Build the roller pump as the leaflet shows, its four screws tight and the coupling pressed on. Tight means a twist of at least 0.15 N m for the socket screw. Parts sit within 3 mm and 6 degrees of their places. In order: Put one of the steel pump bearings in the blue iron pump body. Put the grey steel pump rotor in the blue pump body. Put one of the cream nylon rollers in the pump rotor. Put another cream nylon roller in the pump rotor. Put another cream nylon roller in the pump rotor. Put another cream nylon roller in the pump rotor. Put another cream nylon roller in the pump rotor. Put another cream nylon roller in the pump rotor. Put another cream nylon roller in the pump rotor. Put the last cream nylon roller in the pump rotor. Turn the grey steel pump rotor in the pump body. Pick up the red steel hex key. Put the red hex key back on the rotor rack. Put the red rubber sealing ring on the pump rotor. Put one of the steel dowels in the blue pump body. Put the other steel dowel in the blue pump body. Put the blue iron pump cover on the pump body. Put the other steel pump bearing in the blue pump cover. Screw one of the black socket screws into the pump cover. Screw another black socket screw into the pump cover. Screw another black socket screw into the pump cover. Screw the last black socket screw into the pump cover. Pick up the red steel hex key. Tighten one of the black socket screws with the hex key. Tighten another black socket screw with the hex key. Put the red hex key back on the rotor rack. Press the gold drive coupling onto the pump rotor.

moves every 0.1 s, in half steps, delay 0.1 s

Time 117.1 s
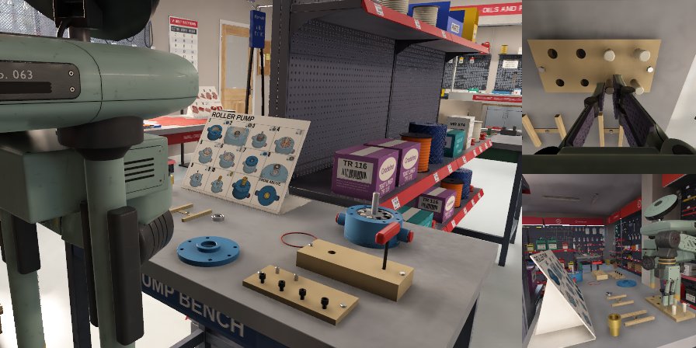C513 R398583531500600500421500562012e365539448

hold
hold
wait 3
R500490500
R500478500
R500460500e508476500
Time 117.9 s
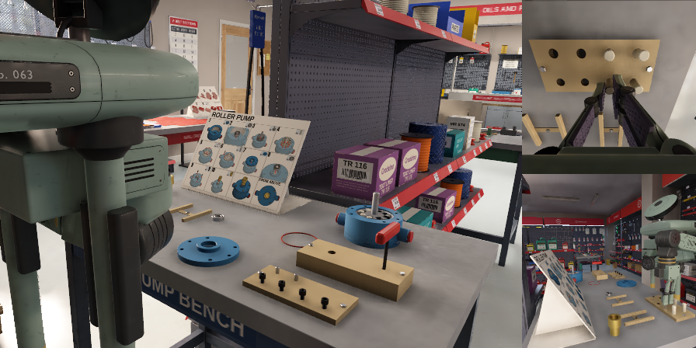C513 R398580531500600500421500562011e366538449

R504444501
R519428499500502500500
R539422495500504500500e519458512
R567442490500508500500
R591468487500512500500e521472523
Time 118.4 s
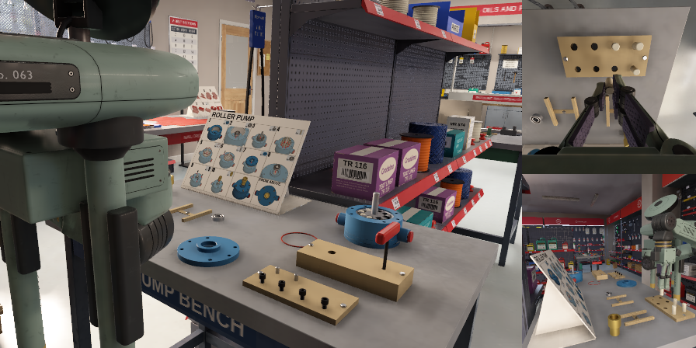C513 R406563530500600501423500564011e370529451

R604486486500514500500
R611488484498514499500e523496542
R611490484498514499500
R610490486501514498500
R608490486501512498500
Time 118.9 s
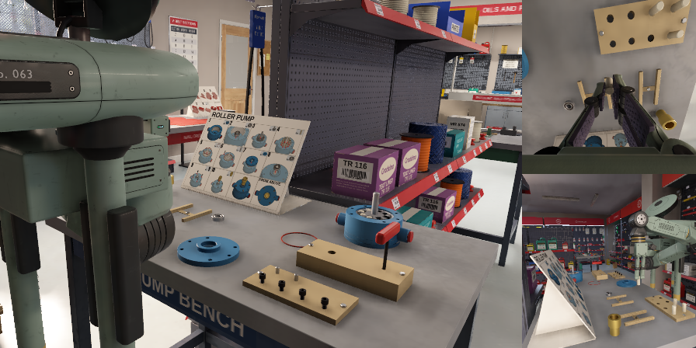C513 R435560526500600501432499573011e377526462

R608490486501512498500e540498557
R606492487498514499500
R606494485498514499500e551502561
R606492485501514498500
R604492485501512498500
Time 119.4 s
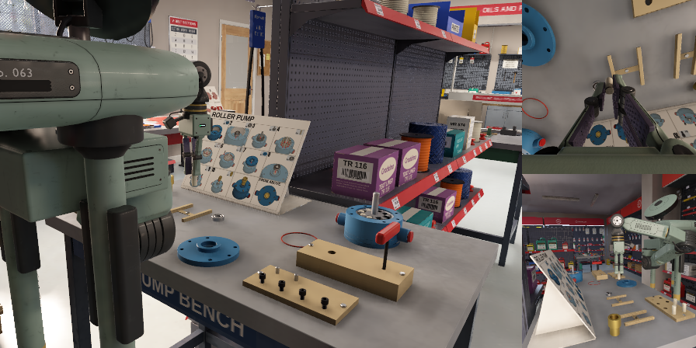C513 R463558522500600500442500581011e390525477

R607492483500512500500
R609492484500514500500
R606490485501514498500
R602490486501512498500e577482535
R600490485501512498500
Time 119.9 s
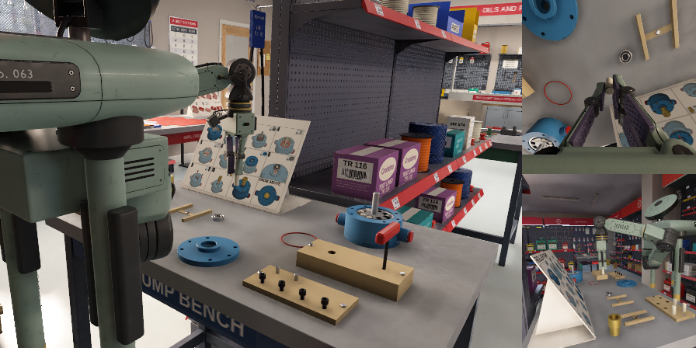C513 R492555518500600500452500588011e411521489

R603492484501514498500
R606492485501514498500e589486524
R609488484501514498500
R609486484501514498500
R606488487502512499500e602492509
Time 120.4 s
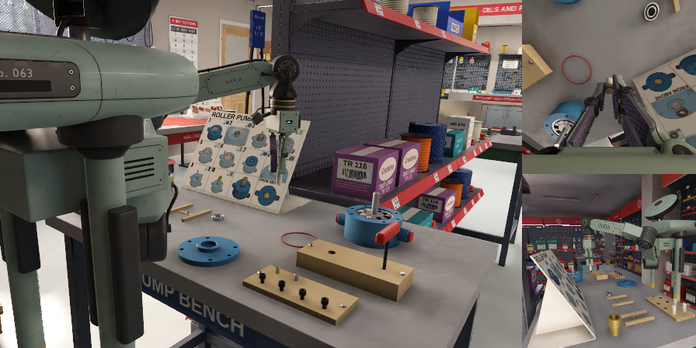C513 R520552514500600500463500593011e436518496

R607488489502512499500
R605488489501512498500e601496496
R604488486501514498500
R603488484502514499500
R604488485502514499500e609502477
